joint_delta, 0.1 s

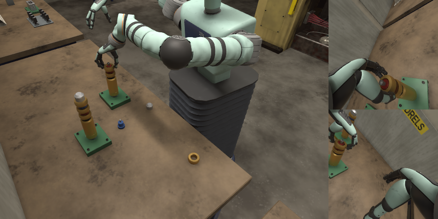R joints 113 110 -85 127 -105 76 -168, 424 -320 268, -1 0 -100, 98 20 0, 81, tips 13 -10 103, 18 89 104, 3 89 105. L joints 109 31 -79 98 94 -79 87, 475 -103 181, -2 1 -100, -85 53 2, 41, tips 11 -13 104, 21 -66 106, 6 -67 105. Torso joints 232. Base. Camera 692 733 705, -37 -63 -68, -87 50 0

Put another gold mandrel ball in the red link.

L506499500498507495506513t501508500i499495500m500494500 B500500500
